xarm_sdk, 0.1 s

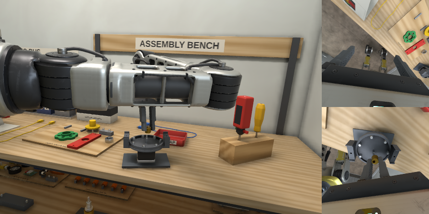R 251 -422 972, -20 -4 -98, 21 -98 0, 18. L 455 98 1138, 0 0 -100, 0 -100 0, 110. Base. Camera -356 -295 1176, 94 -26 -22, -25 -97 5
right.set_servo_cartesian([251.5, -421.7, 972.4, -179.9, 11.8, 11.8])
right.set_gripper_position(138)
left.set_servo_cartesian([454.8, 98.2, 1138.2, 180.0, 0.0, 0.0])
left.set_gripper_position(850)
base.move(0.0, 0.0, 0.0)

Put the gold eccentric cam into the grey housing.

right.set_servo_cartesian([251.0, -421.6, 969.0, -180.1, 12.0, 12.0])
right.set_gripper_position(3)
left.set_servo_cartesian([454.9, 98.4, 1138.2, 180.0, 0.0, 0.0])
base.move(-0.2, 0.0, 0.0)
